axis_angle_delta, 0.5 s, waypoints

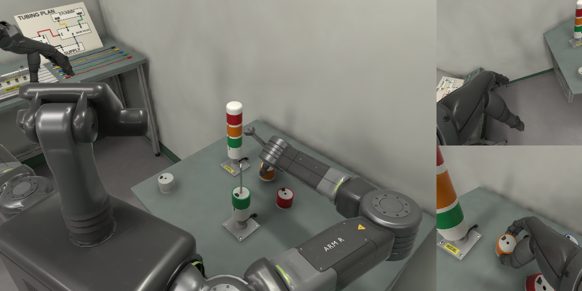R 590 -70 52, 8 36 -93, 98 -22 0, 44, tips 15 15 124, 24 74 125, 6 74 125, -10 40 62, -20 39 56. L 338 502 359, 0 0 -100, -100 0 0, 96, tips 15 12 123, 21 -106 124, 4 -106 125, -13 -107 122, -28 -104 102. Base. Camera -108 -324 732, 66 42 -62, 50 -86 -5

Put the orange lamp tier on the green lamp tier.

right position: -0.4 0.1 6.7; rotation: 0.01 -0.01 1.00 21.6; gripper: 2.9; thumb: 0.0 1.2 -0.1; index: -0.1 -0.7 -0.1; middle: 0.0 -0.7 -0.1; ring: 0.0 0.0 -0.4; little: 0.0 0.0 -0.3
left position: 0.0 0.0 0.0
base: 0.0 0.0 0.0
